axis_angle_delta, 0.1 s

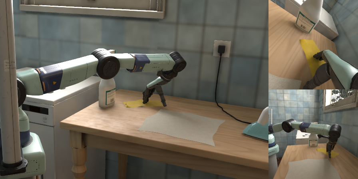R 210 -682 20, -7 -4 -100, 86 50 -8, 96, tips 15 -12 123, 21 104 125, 4 105 125, -13 107 122, -28 104 102. Camera -1139 32 489, 88 -39 -26, -40 -92 4

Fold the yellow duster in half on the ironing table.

position: 2.2 -0.3 -0.3; rotation: -0.24 0.95 -0.22 0.4; thumb: 0.0 0.0 0.0; index: 0.0 0.2 0.0; middle: -0.1 0.2 0.0; ring: 0.0 0.0 0.0; little: 0.0 0.0 0.0
